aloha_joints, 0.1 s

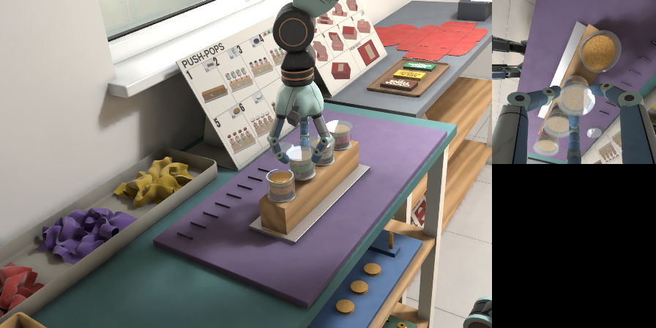R joints -24 24 111 -5 38 33, 404 184 144, 0 0 -100, 100 -9 0, 51, tips 0 -30 146, 31 18 146, -29 17 146. Torso joints 280. Base. Camera -99 985 651, 55 -68 -48, -81 -58 -10
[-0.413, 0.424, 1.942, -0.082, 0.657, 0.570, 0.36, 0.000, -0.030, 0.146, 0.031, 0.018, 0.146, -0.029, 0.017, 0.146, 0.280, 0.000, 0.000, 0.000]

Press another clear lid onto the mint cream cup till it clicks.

[-0.412, 0.443, 1.946, -0.082, 0.635, 0.570, 0.25, 0.000, -0.006, 0.135, -0.003, -0.001, 0.129, 0.003, -0.001, 0.129, 0.280, 0.000, 0.000, 0.000]
